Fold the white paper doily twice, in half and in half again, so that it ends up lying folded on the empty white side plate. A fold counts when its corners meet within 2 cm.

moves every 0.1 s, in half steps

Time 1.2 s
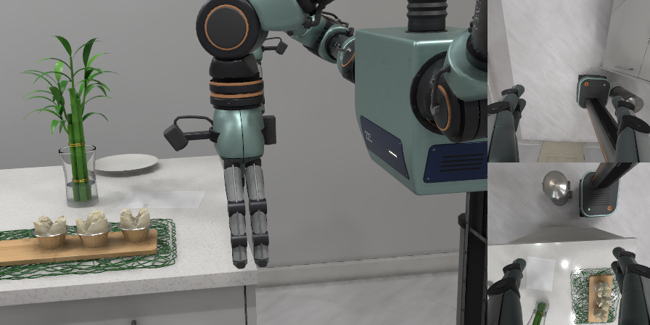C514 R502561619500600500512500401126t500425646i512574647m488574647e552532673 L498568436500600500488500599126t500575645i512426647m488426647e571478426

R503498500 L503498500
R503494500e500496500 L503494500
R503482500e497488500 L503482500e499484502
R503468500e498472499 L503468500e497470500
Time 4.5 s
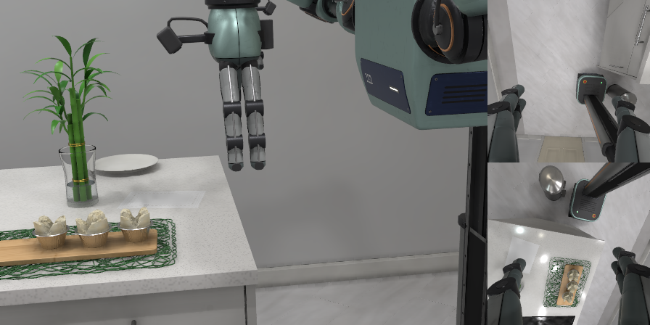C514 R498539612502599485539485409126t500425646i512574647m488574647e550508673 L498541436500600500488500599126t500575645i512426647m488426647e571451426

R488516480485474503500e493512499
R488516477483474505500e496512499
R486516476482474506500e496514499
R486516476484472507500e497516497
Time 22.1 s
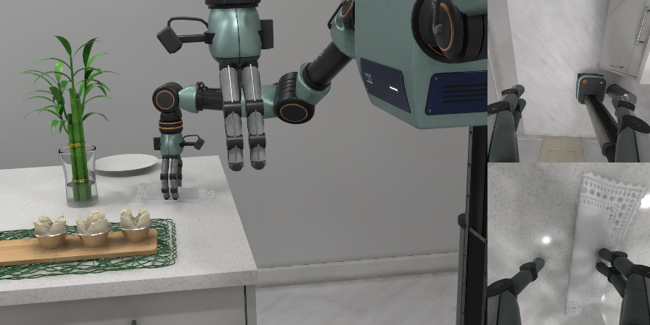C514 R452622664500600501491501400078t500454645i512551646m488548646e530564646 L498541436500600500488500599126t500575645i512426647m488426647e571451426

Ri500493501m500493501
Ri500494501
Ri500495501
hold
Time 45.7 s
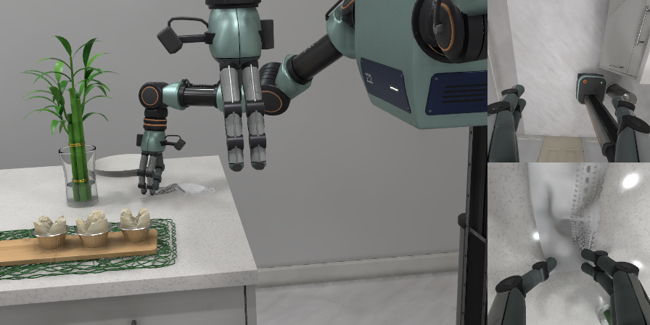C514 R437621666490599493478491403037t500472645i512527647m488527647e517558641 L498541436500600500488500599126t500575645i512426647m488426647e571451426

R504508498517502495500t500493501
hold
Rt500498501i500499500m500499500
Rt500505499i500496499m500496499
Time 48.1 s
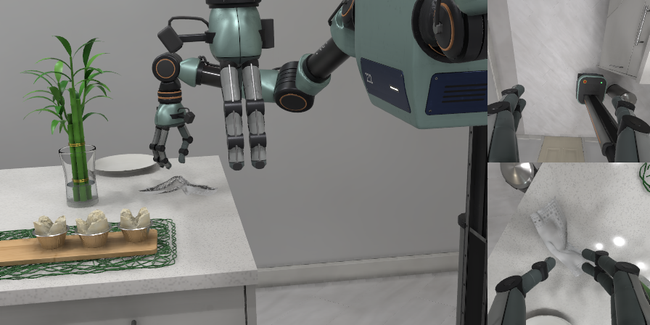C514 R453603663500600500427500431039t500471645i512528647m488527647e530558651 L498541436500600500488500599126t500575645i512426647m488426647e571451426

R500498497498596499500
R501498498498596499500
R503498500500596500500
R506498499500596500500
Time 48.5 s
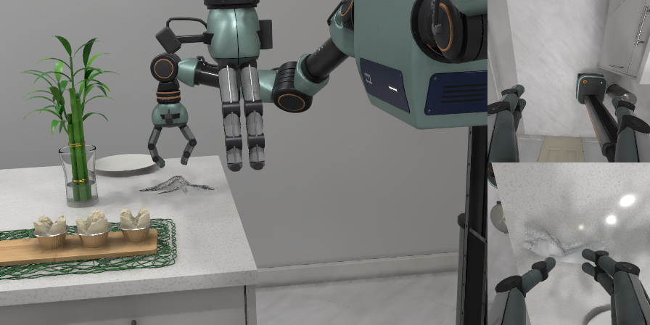C514 R452603663500600500400500495039t500471645i512528647m488528647e530558651 L498541436500600500488500599126t500575645i512426647m488426647e571451426

R506498499500582500500
R503496500499544502500
hold
R503498500500502500500
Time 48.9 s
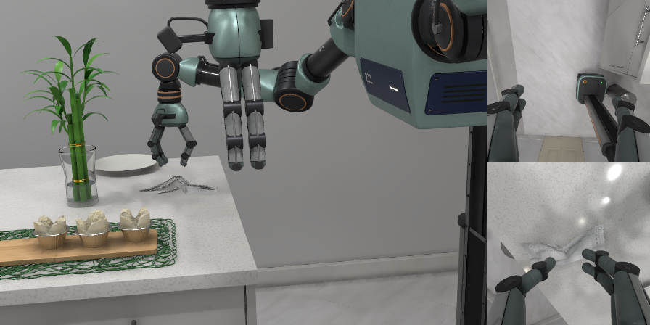C514 R453603663500600500405500532039t500471645i512528647m488528647e530558652 L498541436500600500488500599126t500575645i512426647m488426647e571451426

hold
hold
hold
R503500500 L503494500
Re498494493 L503486500e496486502
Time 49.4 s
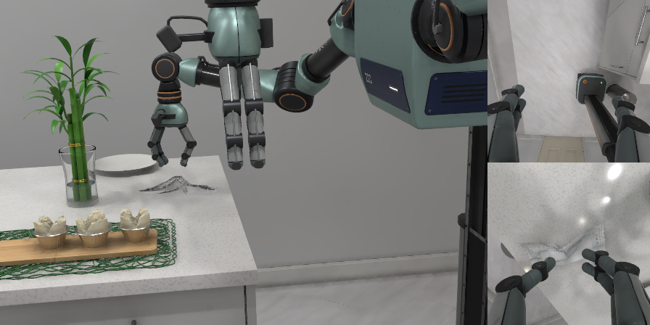C514 R453603663500600500406500533039t500471645i512528647m488528647e530558652 L498540436500600500488500599126t500575645i512426647m488426647e571451426

Re498486490 L503478500e497478500
Re499482489 L504474498e496472499
R501500498e499482489 L504470498e494468501
Re499478489 L503464500e496464502
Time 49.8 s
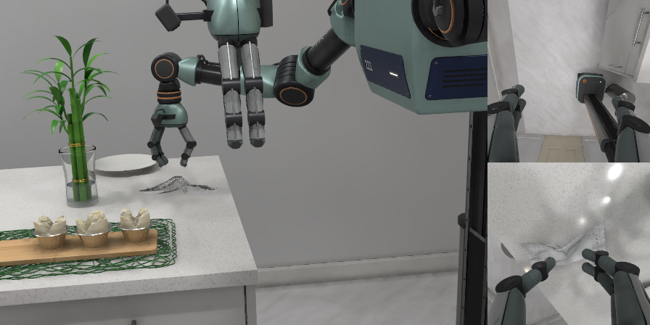C514 R453603663500600500405500533039t500471645i512528647m488528647e530554650 L498535436500600500488500599126t500575645i512426647m488426647e571445426

Re500476487 L503460500e496460502
Re499474486 L503458500e496458502
Re499472486 L503458500e496458502
Re499472486 L504458498e496458502
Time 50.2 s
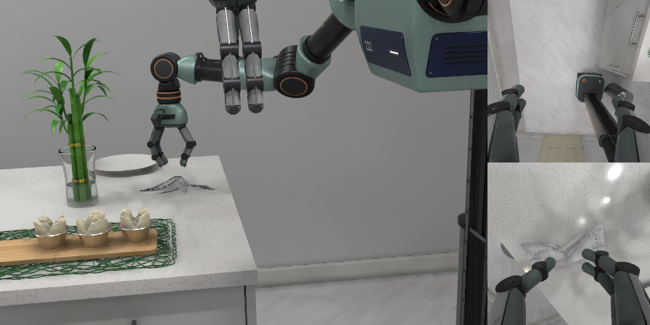C514 R452603663500600500405500533039t500471645i512528647m488528647e530548648 L498526436500600500488500599126t500575645i512426647m488426647e571436426

Re499472486 L504462498e494460501
Re497476487 L503466500e494464501
R503496500e496478489 L503470500e496468502
Re498482490 L503474500e496474502
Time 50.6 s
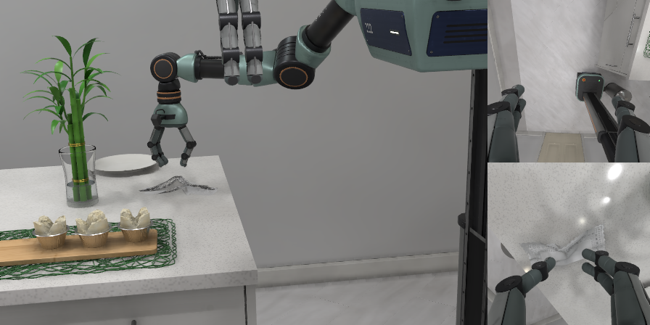C514 R452603663500600500406500533039t500471645i512528647m488528647e530543645 L498518436500600500488500599126t500575645i512426647m488426647e571429426

L503480500e496480502
L504486498e496488502
hold
hold
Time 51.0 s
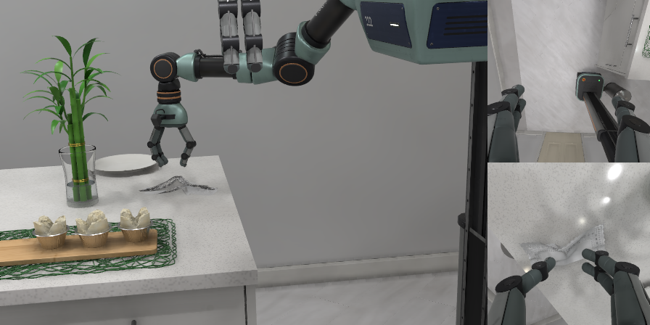C514 R452603663500600500405500533039t500471645i512528647m488528647e530540644 L498516436500600500488500599126t500575645i512426647m488426647e571426426

hold
R503496500 L503500500
R503494500e500506503 L503506500e496508502
Re501514506 L503516500e496516502
Re499520507 L503522500e497524503
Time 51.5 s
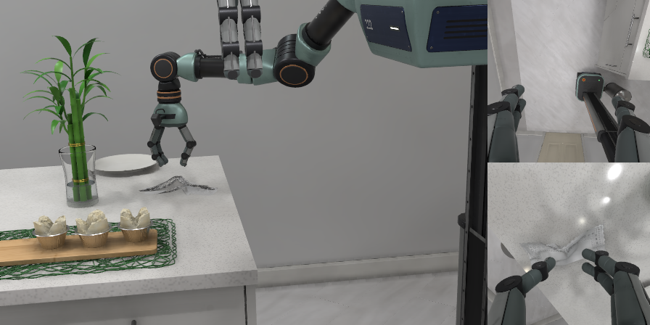C514 R453603663500600500405500533039t500471645i512528647m488528647e530542645 L498518436500600500488500599126t500575645i512426647m488426647e571428426

Re501522508 L503528500e497530503
Re500526510 L504532498e497534503
Re500526510 L504536498e496536502
R503496500e498526509 L503536500e496536502
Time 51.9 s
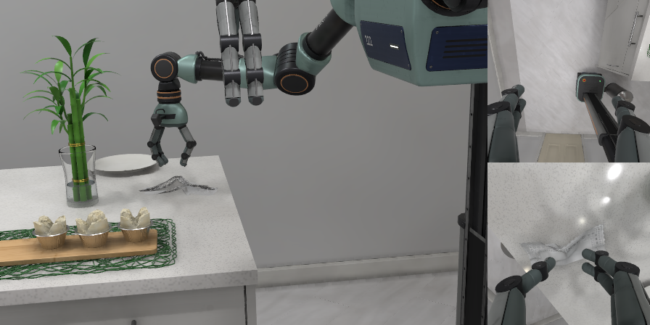C514 R452603663500600500405500533039t500471645i512528647m488528647e531547647 L498525436500600500488500599126t500575645i512426647m488426647e571435426

Re498526509 L503536500e496536502
R503498500e497526507 L503532500e497534503
Re495522506 L504528498e497530503
Re496516505 L504522498e496522502
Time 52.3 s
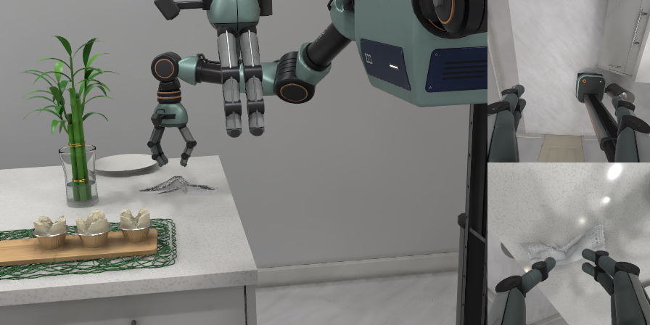C514 R452603663500600500406500533039t500471645i512528647m488528647e531552650 L498533436500600500488500599126t500575645i512426647m488426647e571443426

R503498500 L503514500e496514502
L503506500
hold
hold
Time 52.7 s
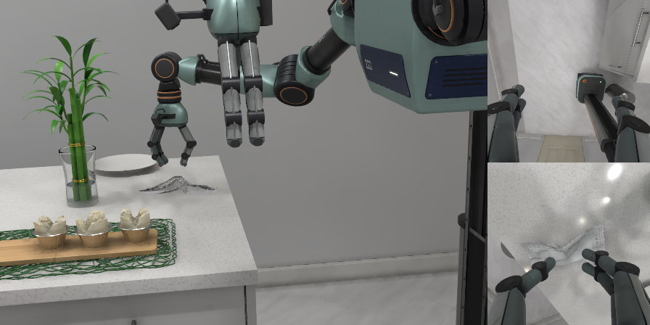C514 R453603663500600500405500533039t500471645i512528647m488528647e531554650 L498535436500600500488500599126t500575645i512426647m488426647e571445426

hold
R502516510497490487500t500502500i500497500m500497500
R502532520494482475500t500505500i500495500m500495500
R500536513493480471500i500495500m500495500
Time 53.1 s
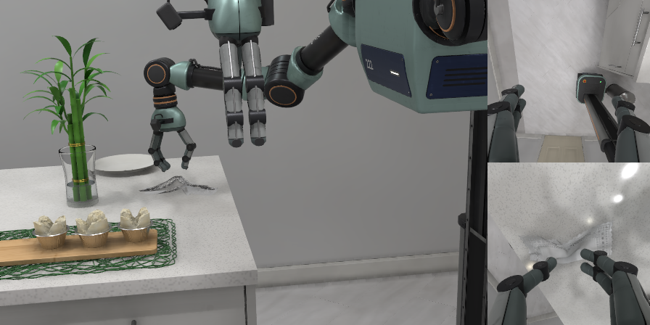C514 R453606665509600498404509527035t500473645i512526647m488525647e524553646 L499535436500600500488500599126t500575645i512426647m488426647e571445426

R498536506494482472500t500505500i500495500m500495500
R498534499498486477500i500498499m500497499
R499532494500490484500t500501500i500499500m500499500
R503530493501496493500t500502500i500498500m500498500
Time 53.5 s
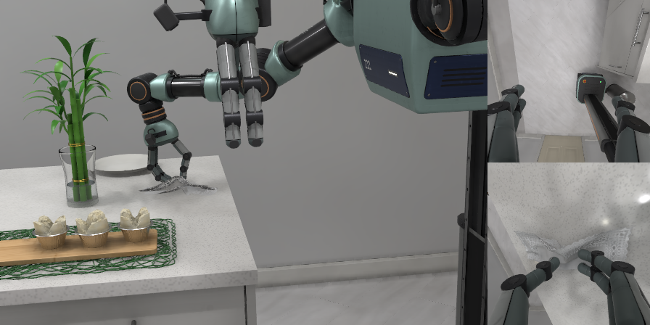C514 R452615665527596495405527516026t500478645i512522646m488521646e510548636 L498535436500600500488500599126t500575645i512426647m488426647e571445426

R503528490t500501500i500500501m500500501
R502524491i500499500m500499500
R501518493
R501512496
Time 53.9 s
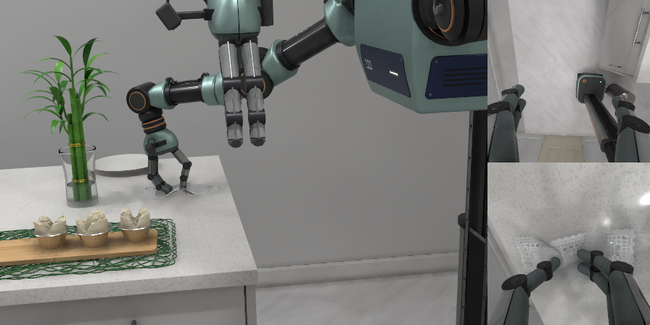C514 R452620664527596496405527516024t500479645i512521647m488520647e507547634 L498535436500600500488500599126t500575645i512426647m488426647e571445426

R503508497
R503506497
hold
Rm500502501
Ri500502501m500503501
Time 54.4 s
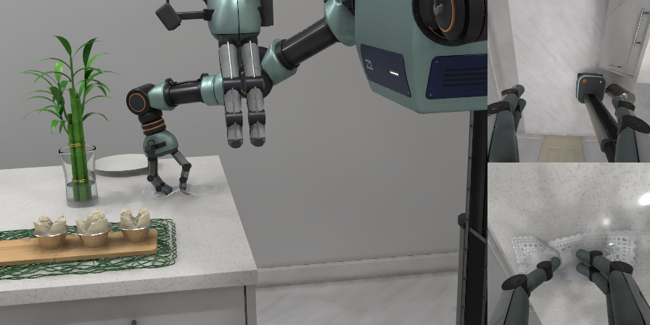C514 R452621664527596496405527516023t500479645i512519646m488519646e507546633 L498535436500600500488500599126t500575645i512426647m488426647e571445426

R506502499
R512502507500498500500t500499500i500503501
R521504519500496500500m500504501
R529504531499494502500i500503501
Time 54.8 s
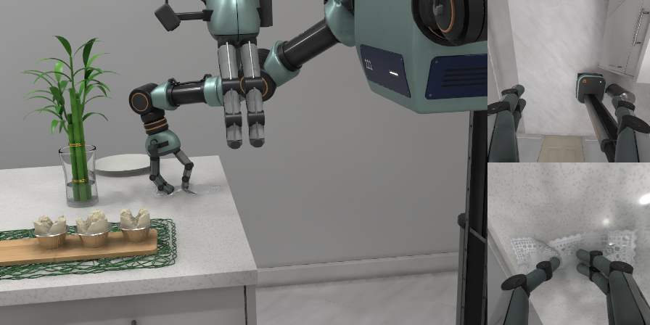C514 R454621666526596497405526514024t500478645i512519646m488519646e509548635 L498535435500600500488500599126t500575645i512426647m488426647e571445426

R535504539500494503500i500503502
R540506543500492503500i500503502m500504502 L503498503
R542506547500492503500t500501500i500503502
R544506551500492503500i500504502
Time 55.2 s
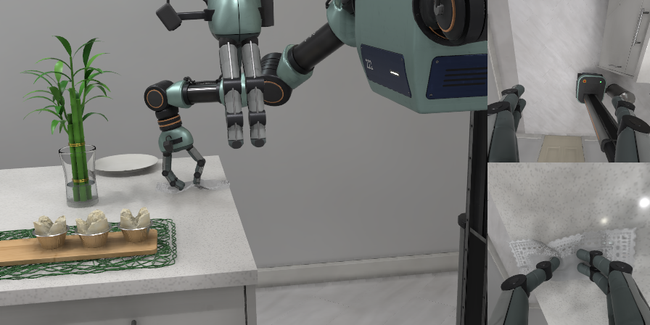C514 R461621675523597499403523508024t500478645i512520647m488520647e517551641 L499535435500600500488500599126t500575645i512426647m488426647e571445426

R547506553500492503500
R547508553499492502500
R546508555499490502500m500503501
R547508553500490503500i500504501
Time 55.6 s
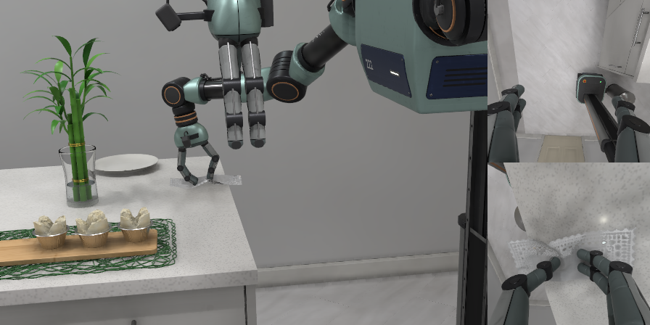C514 R469621686520598500402520501024t500479645i512520647m488521647e526551649 L498535435500600500488500599126t500575645i512426647m488426647e571445426

R545508552500492503500
R542508550500492503500
R540508545499492502500
R537508540500494500500
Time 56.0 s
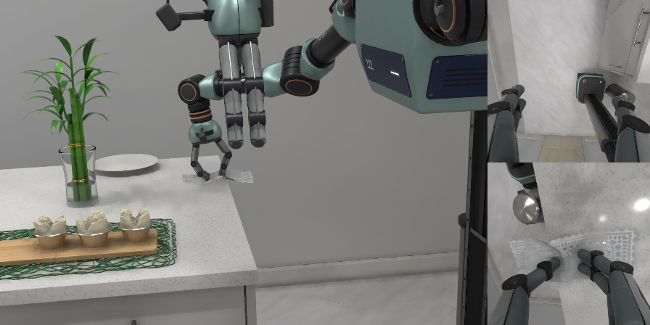C514 R476621694518598501402518496025t500479645i512521647m488521647e534549655 L498535435500600500488500599126t500575645i512426647m488426647e571445426

R531508535500496500500t500499500
R522508523500496500500
Ri500502501
hold
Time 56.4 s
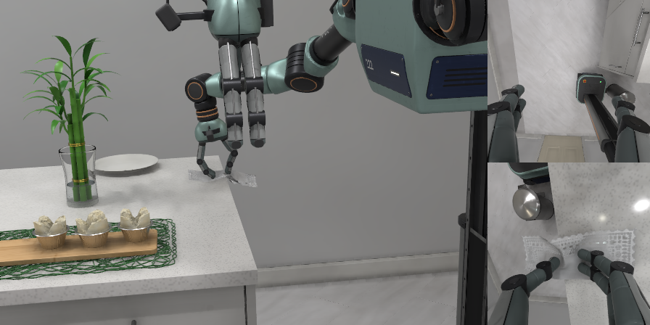C514 R480621699516599501402516493026t500478645i512521647m488521647e537548658 L498535435500600500488500599126t500575645i512426647m488426647e571445426

Rm500502501
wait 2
R507510501m500501500 L503492503
Ri500501500e490496490 L503486503e499488502
Re484490485 L500476503e496476502
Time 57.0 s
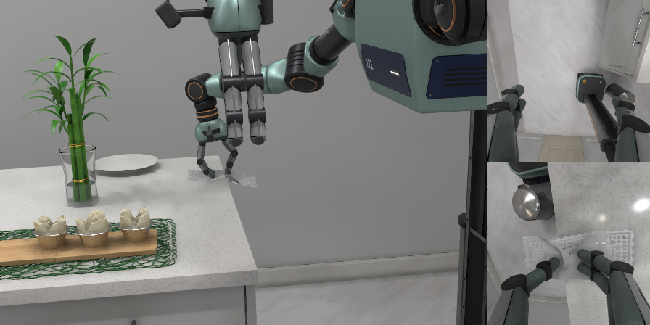C514 R480621699516599502402516493025t500478645i512521647m488521647e536547657 L498534435500600500488500599126t500575645i512426647m488426647e571444426

R506510499e479484481 L500470503e496470502
Re478480480 L502466501e497466500
R506508499i500502501e475474477 L503464503e497464500
Ri500502502m500502502e470470476 L503462503e497462500
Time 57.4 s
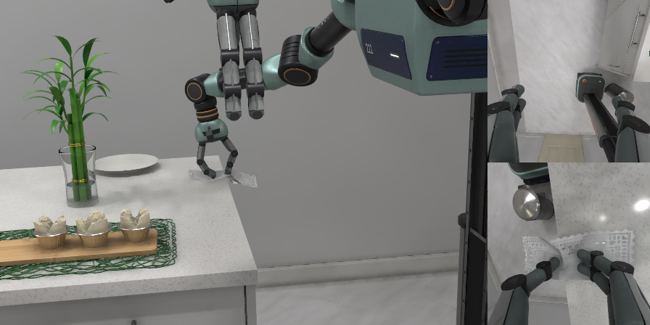C514 R480621699517599501402517493025t500478645i512520646m488520646e532542654 L498527436500600500488500599126t500575645i512426647m488426647e571437426

Re468468476 L502462501e497462500
Re466468478 L502466501e497466500
R506508499e469470480 L502472501e497472500
Ri500503501m500503501e474476484 L503478503e499480502
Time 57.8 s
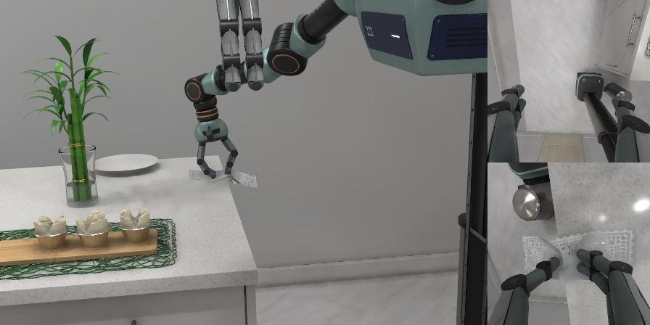C514 R480621699516599501402517493024t500478645i512520647m488520647e526535650 L498520435500600500488500599126t500575645i512426647m488426647e571430426

R506506499 L502486504e499488502
hold
Ri500504501m500504501
hold
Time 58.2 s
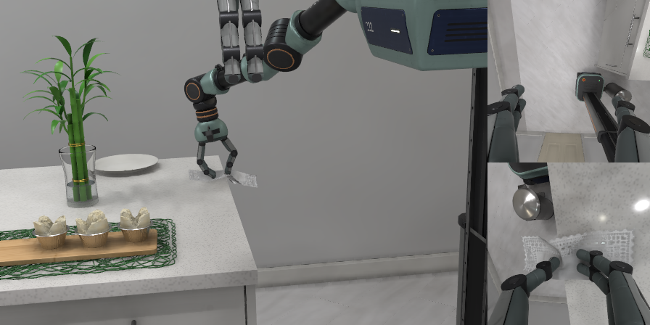C514 R480621699517599501402517493024t500478645i512519646m488519646e524533649 L498518436500600500488500599126t500575645i512426647m488426647e571428426

L502496501
Ri500504502
R507506501500502503500t500498500i500507502m500507502
R512508502499502507500m500508502
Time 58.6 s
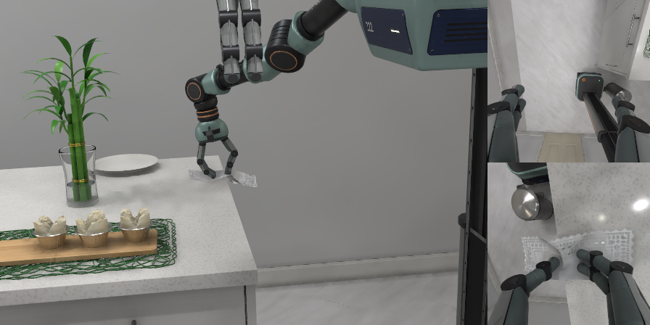C514 R480621699515599502401515494026t500477645i512520646m488520646e526534650 L498518435500600500488500599126t500575645i512426647m488426647e571428426

R516508503498500512500t500497500i500510502m500510502
R517510501497500516500i500510502m500509502
R517512501498500519500t500498500i500510501m500510501
R514512501498500522500
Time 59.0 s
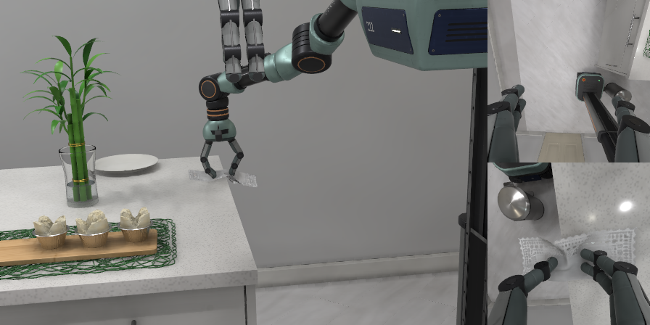C514 R482621700502600501400502493035t500474645i512526647m488527647e540536656 L499518435500600500488500599126t500575645i512426647m488426647e571428426

R513514500497500523500t500498500i500508501m500507501
R510514500495500522500t500499500i500506501
R510514500495500522500i500504501m500504501
R508512499497500523500t500503500i500499500m500499500
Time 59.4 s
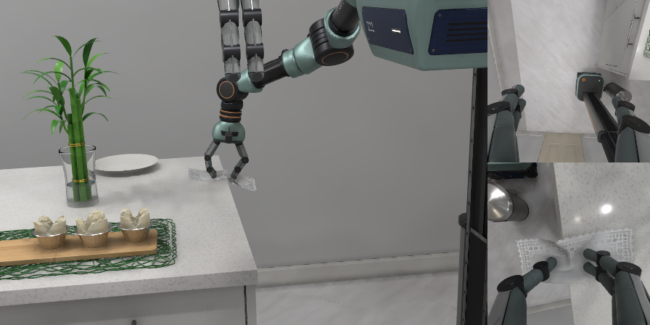C514 R483623700484599499401484493039t500474645i512530647m488530647e553533662 L498518435500600500488500599126t500575645i512426647m488426647e571428426

R508512499498500522500t500505499i500496499m500496499
R508512499498500522500i500495499m500495499
R508512499497500523500
R508510499497500523500i500496500m500496500
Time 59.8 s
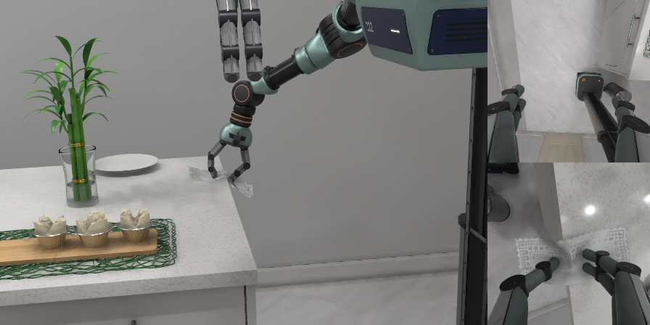C514 R483624700467594498406467493033t500478645i512528646m488528646e560529665 L498518436500600500488500599126t500575645i512426647m488426647e571428426

R508510499498500522500t500501500m500496500
R508510499496500520500t500501500i500496500
R507510501496500520500t500501500m500496500
R506508499498500522500t500501500
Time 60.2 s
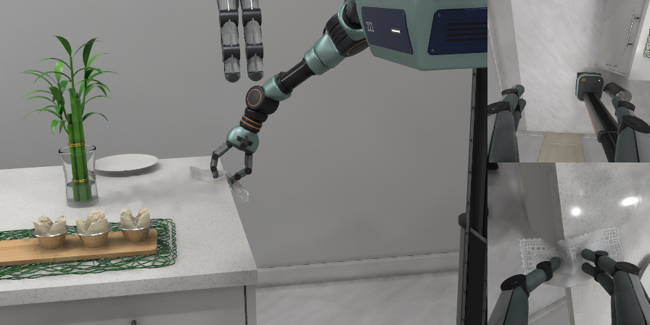C514 R484625700452588497412452494030t500479644i512527646m488527646e565528666 L498518436500600500488500599126t500575645i512426647m488426647e571428426

R506508499499500520500t500501500i500496500m500496500
R504508501498500519500t500501500
R504508501496500517500t500501500i500496499m500496499
R504506498499500517500t500501500m500496499
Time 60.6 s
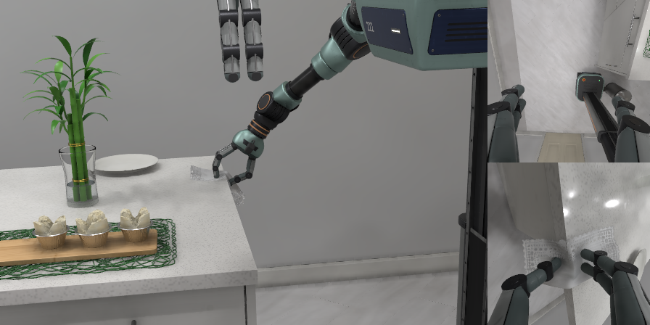C514 R484626700440580496420440494028t500480644i512525646m488526646e568530665 L498518436500600500488500599126t500575645i512426647m488426647e571428426

R503506500500500513500t500501500i500496499
R503504500499500507500
hold
hold
hold
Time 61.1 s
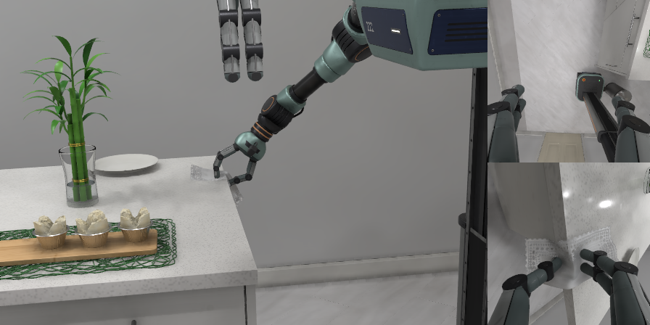C514 R484627700436577496423436494026t500481644i512525646m488525646e569531664 L498518436500600500488500599126t500575645i512426647m488426647e571428426

R501500498499500504500t500501500i500496500m500496500
R501498498499500507500t500503499i500495499m500495499
R503498500m500495499
R504496501499500502500t500504499i500496499m500495499
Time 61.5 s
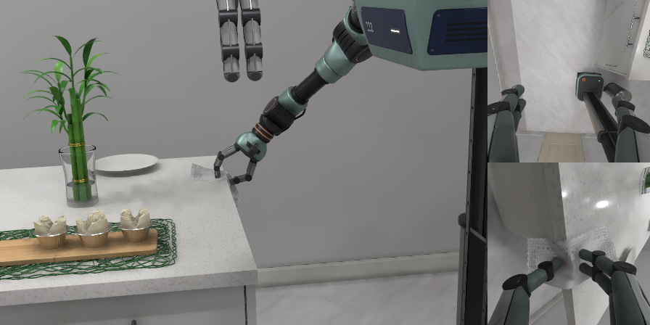C514 R483626700434575496425434494024t500482644i512523646m488523646e569531664 L498518436500600500488500599126t500575645i512426647m488426647e571428426

R506496499
R506496499i500497500
R506496499500500503500i500497500m500496500
R506494499t500502500
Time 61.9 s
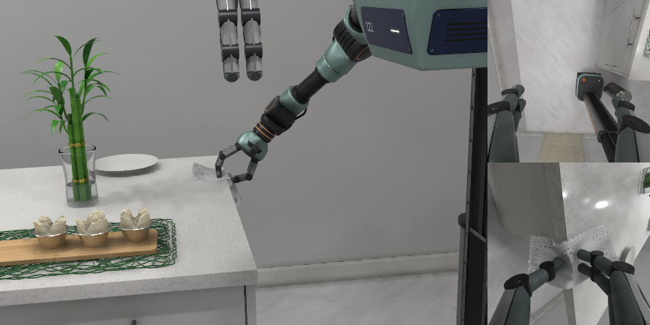C514 R484626700433574495426433495019t500484644i512520646m488521646e570531664 L498518436500600500488500599126t500575645i512426647m488426647e571428426

R506494499t500503500i500497500
R506494499m500496499
R506496499t500503499i500497499
R506496499t500503499m500496499
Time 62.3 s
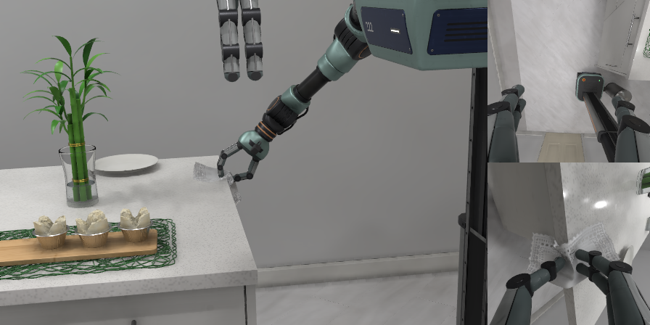C514 R485625700433574495426433495015t500486644i512518646m488518646e570529665 L498518436500600500488500599126t500575645i512426647m488426647e571428426

hold
Ri500498500
hold
Rt500502500
Ri500498500m500498500
